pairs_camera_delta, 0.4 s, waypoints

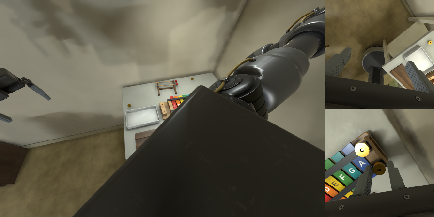R 483 -100 784, 0 54 84, 98 16 -10, 31. L -473 -6 379, 0 54 84, 66 -63 41, 110. Base. Head -49 57. Camera 689, 0 -54 -84

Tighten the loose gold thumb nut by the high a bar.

R: position x=-1 y=+0 z=-1 rotation rx=-0.1 ry=-28.3 rz=-44.2 | L: position x=+0 y=+0 z=+0 | base forward=+0 left=+0 turn_left=+0.0 | head pan=+0.1 tilt=+0.0
